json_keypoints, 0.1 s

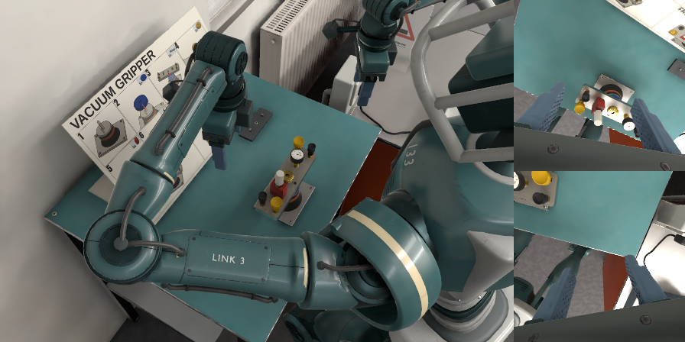R 346 -113 223, 0 0 -100, 76 -65 0, 60. L 386 206 246, 0 0 -100, 60 -80 0, 80. Base. Camera -34 485 892, 43 -36 -82, -63 -78 1
{"right": {"points": [346.6, -112.9, 342.6, 315.7, -87.1, 222.7, 376.8, -138.9, 222.5]}, "left": {"points": [385.6, 206.7, 366.2, 415.4, 166.0, 246.4, 355.9, 246.2, 246.0]}, "base": [0.0, 0.0, 0.000]}

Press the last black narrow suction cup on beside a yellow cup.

{"done": true}
